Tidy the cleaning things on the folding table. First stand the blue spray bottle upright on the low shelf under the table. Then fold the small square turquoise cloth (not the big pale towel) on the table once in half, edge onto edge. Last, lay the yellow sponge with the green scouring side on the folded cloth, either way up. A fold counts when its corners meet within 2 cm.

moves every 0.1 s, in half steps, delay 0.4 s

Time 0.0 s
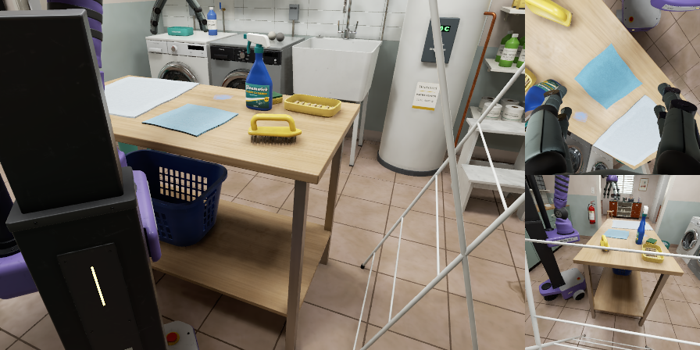C530 R436529522500600500407500462126t518426647i518574647m482574647r482426647e412476443

hold
R502502501
R504508506502500501500
R511518514504502500500
R519532521507504499500
R526544529510506498500e517504506
R534554535513506500500e525506508
R541564539517508502500e528506510
R542572542520508501500e531508509
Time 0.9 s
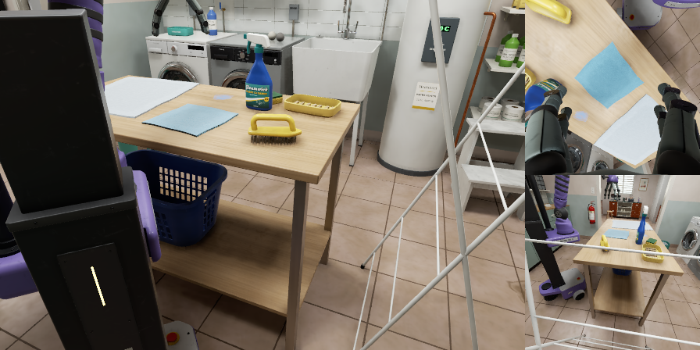C530 R437531524500600502407500463126t518426647i518574647m482574647r482426647e413476443

R546576542522510500500e537510508
R550578539524512501500e543510504
R552578538528514503500e547510500
R552574534532516503500e550512494
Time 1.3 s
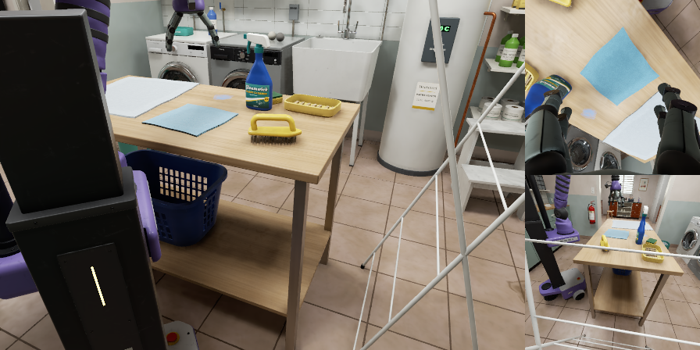C530 R444543531500599511405503468126t518426647i518574647m482574647r482426647e418477446

R551568528532518503500e553514489
R550558521535518502500e554514483
R548548516537520503500e555512477
R546534510537520503500e555514472
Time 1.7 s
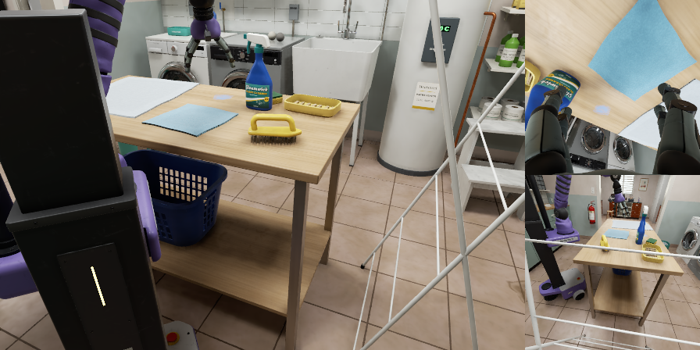C530 R455561541500596529403507477126t518426647i518574647m482574647r482426647e427480447

R545522505537520503500e552514468
R543512500537522503500e548514464
R539500495535522502500
R536490491533520501500
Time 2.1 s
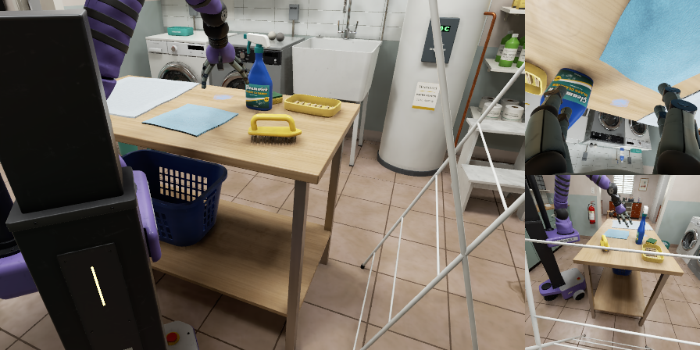C530 R466574547504586552401508493126t518426647i518574647m482574647r482426647e439483444

R533484488530518499500
R530482486528516499500
R523480487523514498500
R520482488518512500500
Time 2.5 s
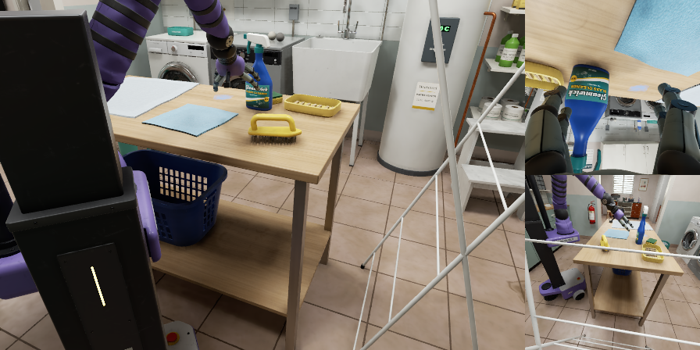C530 R476576548512569572401505512126t518426647i518574647m482574647r482426647e450486437

R512486490513508500500
R508492493509504500500
R504496497
hold
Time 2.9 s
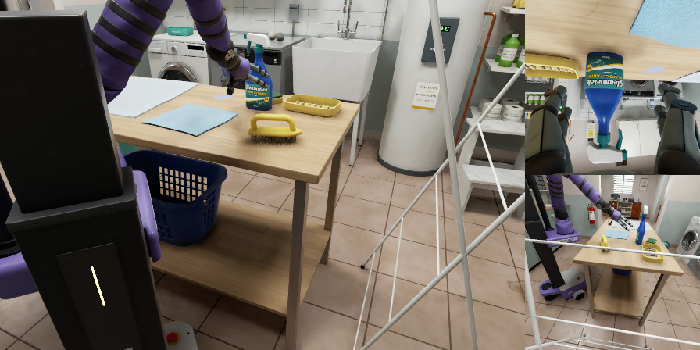C530 R483572545522553582403502525126t518426647i518574647m482574647r482426647e456488429

R500500500
hold
Rt500501500i500499500m500499500r500501500
R502502505500502500500
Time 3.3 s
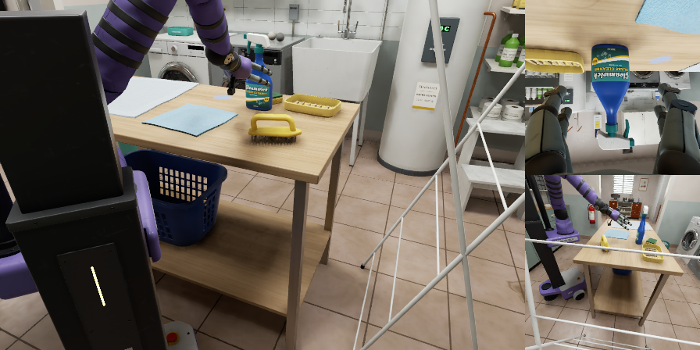C530 R485570544525547585404500529126t518426647i518574647m482574647r482426647e458489426

R504508513
R509516530500502500500
R514522543500504500500
R518528557500504500500
R521534565500504500500
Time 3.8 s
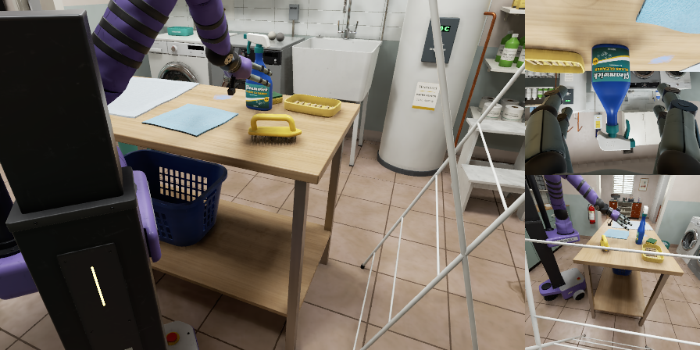C530 R485570545526547584404500529126t518427647i518573647m482573647r482427647e458489426

R522534563500504500500
R520530557500504500500t500501500i500499500m500499500r500501500
R516526547i500498501m500498501r500502501
R512520538t500509503i500487504m500487504r500513504
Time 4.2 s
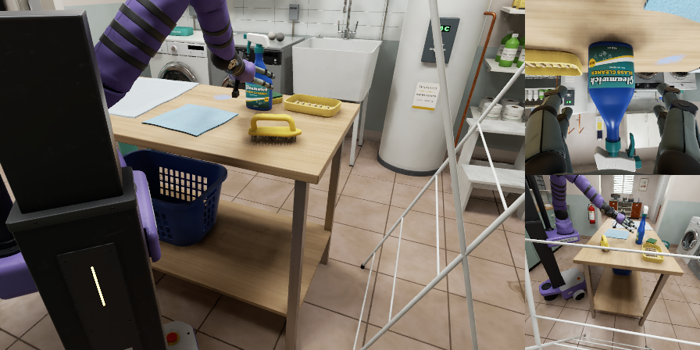C530 R489576555528547584405500532126t518427647i518573647m482573647r482427647e461494436

R508512524t500503500i500498500m500498500r500502500
R506508514t500506501i500492502m500492502r500508502
R504504506t500496498i500506497m500506497r500494497
Rt500501500i500498500m500498500r500502500
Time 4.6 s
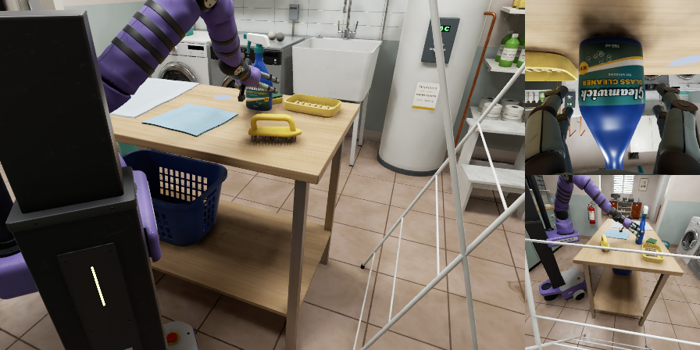C530 R493583567529547583406500534126t518428647i518571647m482571647r482429647e464501449

Rt500510502i500485502m500485502r500515502
Rt500503500i500500499m500500499r500500499
Rt500502499i500502498m500502498r500498498
Rt500500498i500509497m500504497r500496497
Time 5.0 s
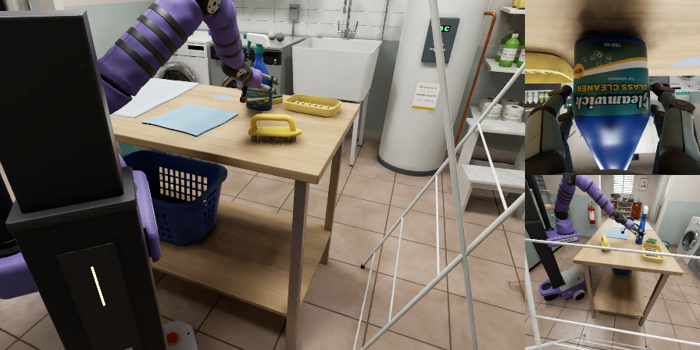C530 R494584570530547583406500534118t518432647i518566648m482566648r482434648e465504453

hold
Rt500504499m500497499r500503499
Rt500506500m500496500r500504500
Rm500495500r500505500
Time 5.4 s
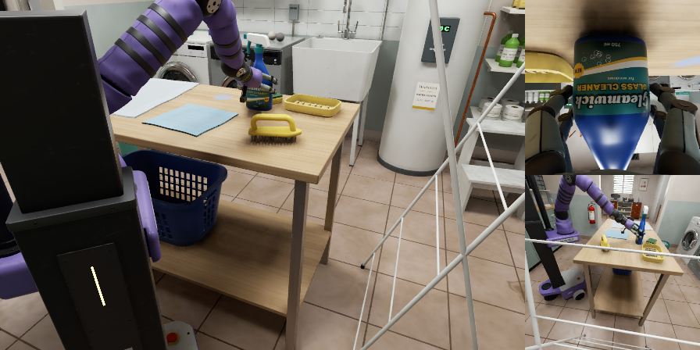C530 R494584570530547583406500534110t518437648i518563648m482563648r482437648e464504453

Rt500498500m500495500r500505500
Rt500497500m500495500r500505500
Rm500495500r500505500
Rm500495500r500505500
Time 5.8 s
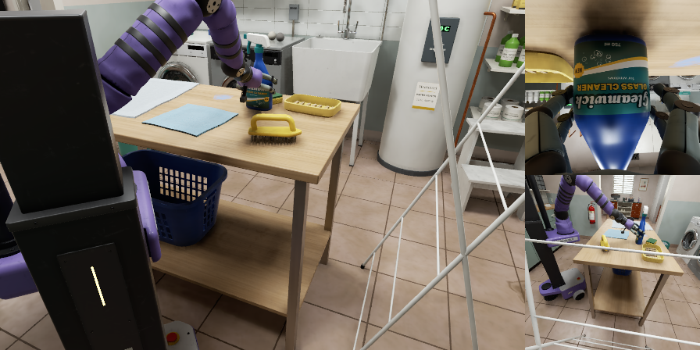C530 R494584570530547583406500534110t518441647i518567647m482560647r482440647e464504453

Rt500507501i500488503m500489501r500511501
Rt500518501i500473503m500475500r500525500
Rt500526500i500460501m500462496r500538496
Ri500468500m500460496
hold
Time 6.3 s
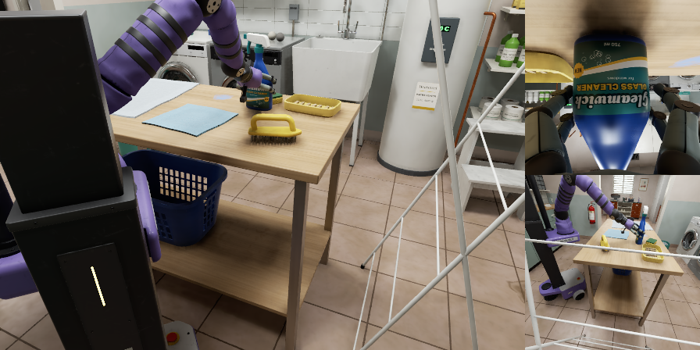C530 R494584570530547583406500534111t518439647i518567647m482555646r482446646e464504453

Rm500460495
hold
hold
R498490495
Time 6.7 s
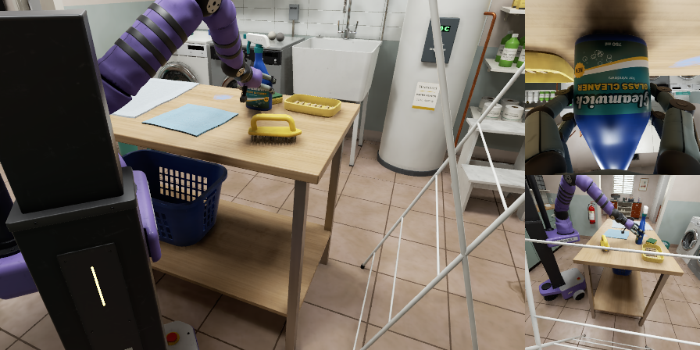C530 R494584570530547583406500534096t518444647i518557649m482554647r482449647e464504453

R497480489
R490460475
R485444459501502498500e475454456
R482432439501504498500
R482432426500506500500
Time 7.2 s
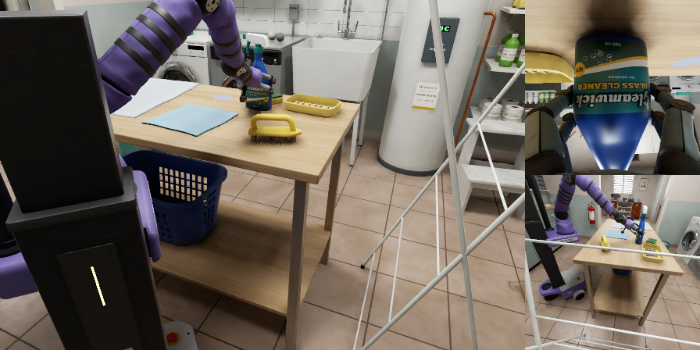C530 R493584570529548583406500534096t519444647i518557649m482554647r482450647e464503453

R489440416500512500500
R499450410500520500500
R510458406500528500500
R516464403500534500500e415454465
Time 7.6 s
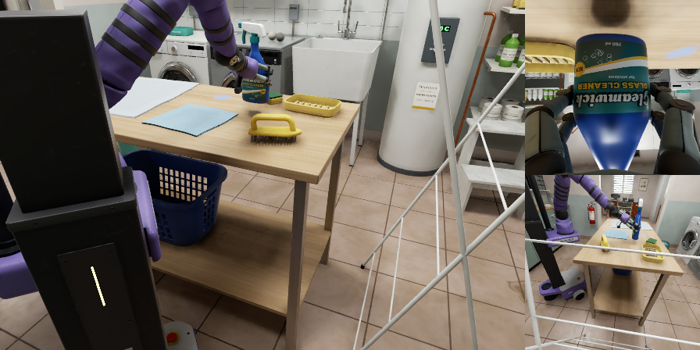C530 R490572559532547582407500536096t519444647i518557649m482554647r482450647e459494444

R520466400500536500500
R523466399500538500500
R520464400500538500500
R520466400500538500500
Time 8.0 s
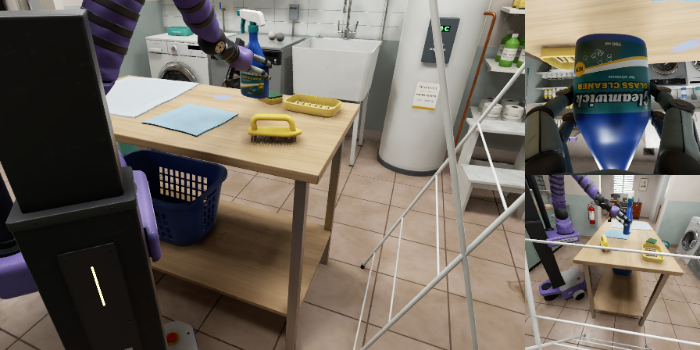C530 R491562539545547576414500551096t519444647i518557649m482554647r482450647e443481432

R523466399501538498500
R522466401501538498500
R523466399500538500500
R523466399500538500500
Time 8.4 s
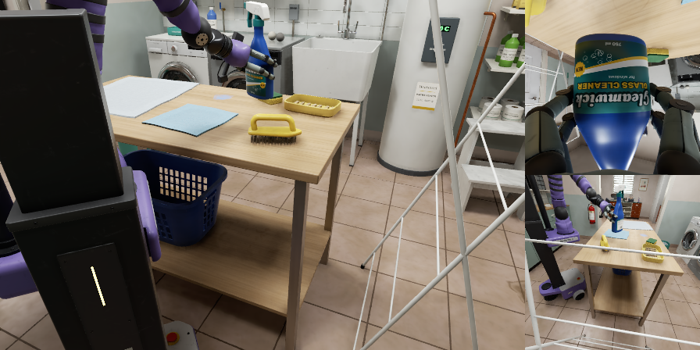C530 R496556517564547560431500573096t519444647i518556649m482554647r482450647e423474426

R521472403500538500500
R518478404500540500500e453504500
R515486404500540500500e461504505
R512494407498538499500e474504502
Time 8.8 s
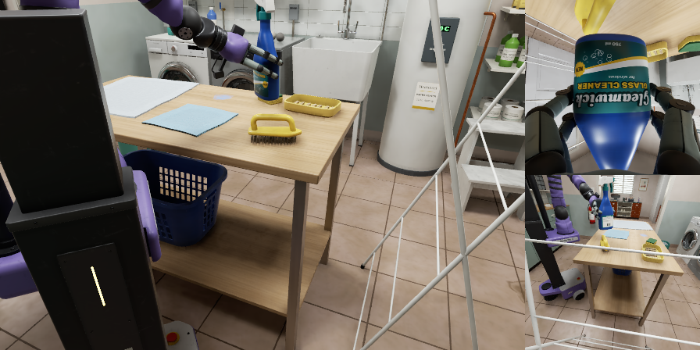C530 R501549494579547540454500589096t519444647i518556649m482554647r482450647e406471421

R511498409498536499500e484504501
R510500411500538500500e492502503
R508502410500538500500e498500504
R508502410500538500500e504500502
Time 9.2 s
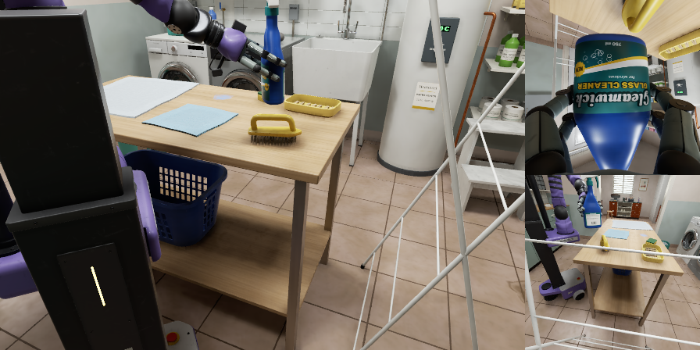C530 R505546473587547516482500598096t519444647i518556649m482554646r482450647e395472420

R510500411500538500500e510500503
R510500411500536500500e516500504
R510502411500536500500e520500501
R509500412500536500500e527500500
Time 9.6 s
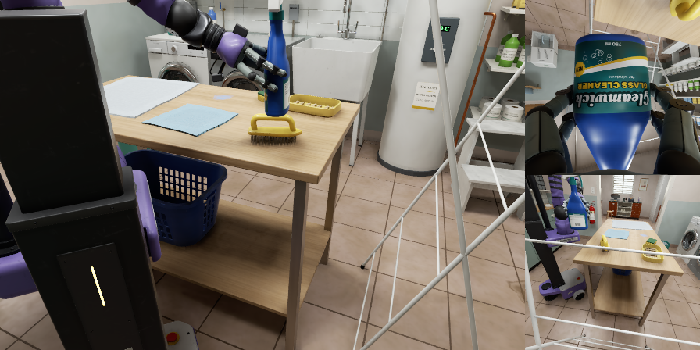C530 R507547452588547491511500599096t519444647i518556649m482554646r482450647e393472421

R509500421500534500500e527498500
R507500434500528500500
R504498453500520500500
R503498472500512500500
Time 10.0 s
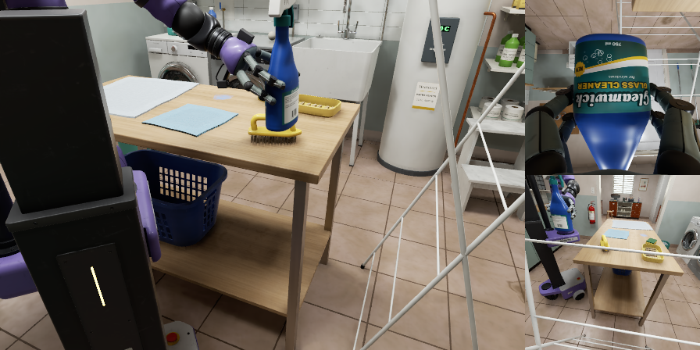C530 R510548431582547466538500592096t519444647i518556649m482554646r482450647e396472421

R501498489
R499496497
hold
hold
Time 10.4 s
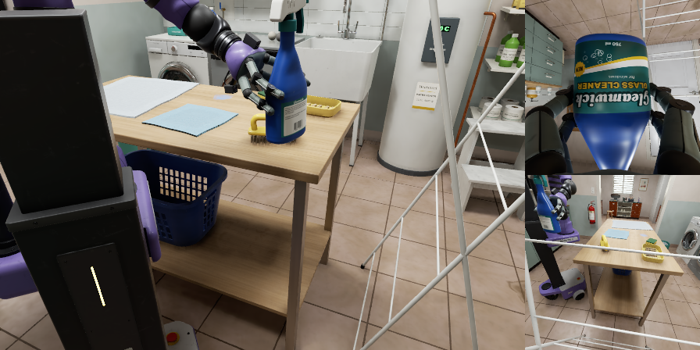C530 R511548417574547452555500584096t519444647i518556649m482554646r482450647e402471421

R499498502t499524500i501470500m501460496r501534496
R497502501e499506502
R497512501e497516501
R500522500e497528501
R500530500e497536501
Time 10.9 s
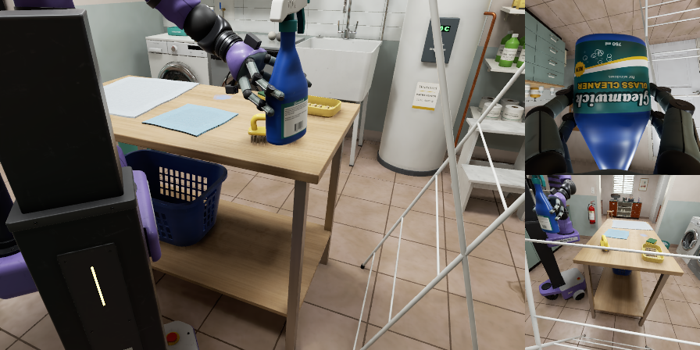C530 R511548417573547451556500583096t519444647i518556649m482554646r482450647e402471421

R499538502e502538501
R497548501e509538500
R498544499e505538498
R500536500e500538500
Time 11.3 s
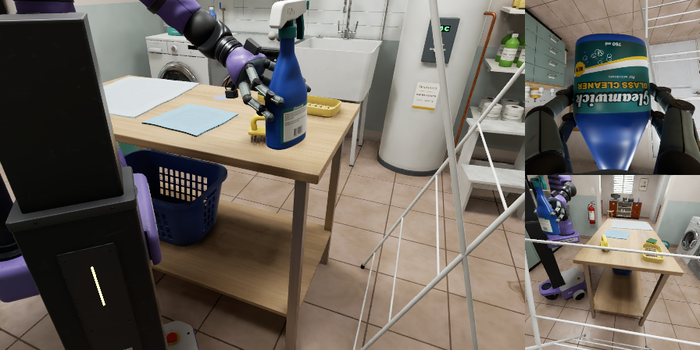C530 R511551417573547451556500583096t519444647i518556649m482554647r482450647e402475421

R499530502e495538502
R498532499e496538500
R498532499e496538500
R499532502e497538501
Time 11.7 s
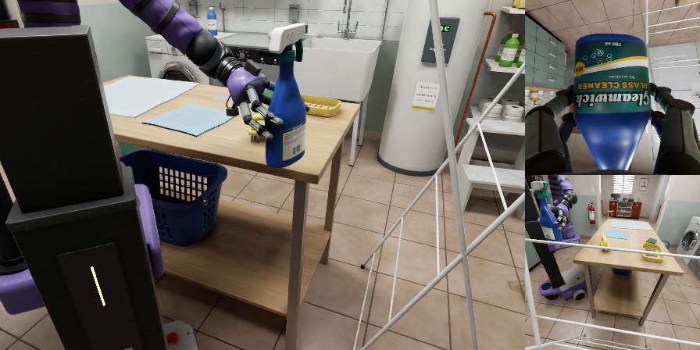C530 R511562417573547451556500583096t519444647i518556649m482554647r482450647e404483420

R499534502e499538502
R498534499i501470500m501460496r501534496e499538502
R498534499i501470500m501460496r501534496e497538501
R500532500i501470500m501460496r501534496e497538501
